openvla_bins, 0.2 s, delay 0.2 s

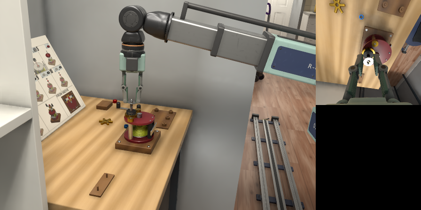R -78 -23 939, -5 94 33, 100 4 5, 23. Base. Camera 466, 4 -93 -36

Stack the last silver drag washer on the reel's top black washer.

128 130 129 128 128 128 56 128 128 128
